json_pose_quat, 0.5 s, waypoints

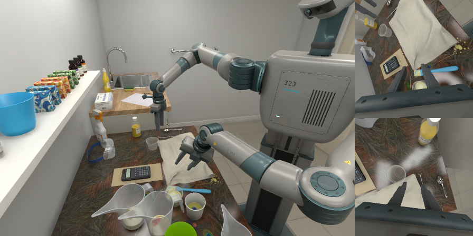R 91 -693 922, -1 0 -100, -97 -26 1, 50. L 313 -376 931, -9 -49 -86, -37 82 -43, 51. Camera 862 -38 1508, -73 -50 -46, -56 83 0
{"right": {"position": [0.091, -0.693, 0.922], "rotation": [0.003, 0.793, -0.609, -0.002], "gripper": 0.050}, "left": {"position": [0.313, -0.376, 0.931], "rotation": [0.090, 0.169, -0.951, 0.244], "gripper": 0.051}}

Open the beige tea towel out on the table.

{"right": {"position": [0.115, -0.667, 0.925], "rotation": [0.002, 0.836, -0.549, -0.003], "gripper": 0.055}, "left": {"position": [0.292, -0.364, 0.928], "rotation": [0.112, 0.245, -0.939, 0.215], "gripper": 0.056}}
